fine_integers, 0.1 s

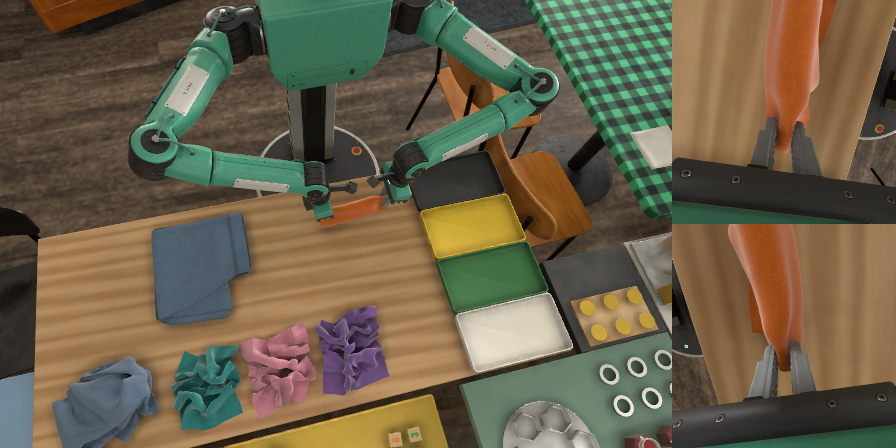R 484 -92 99, 0 14 -99, 100 0 0, 13. L 481 90 99, -1 -20 -98, -100 1 0, 16. Base. Camera 1034 -240 1293, -39 13 -91, 25 97 3
48358,-9234,9864,-21467,-21444,-1544,1339,48121,8976,9948,21070,-21175,2094,1615,0,0,0

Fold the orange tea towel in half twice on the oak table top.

47397,-5248,10185,-21457,-21485,-1534,937,47256,12951,10367,21072,-21149,2138,1065,3,-19,2
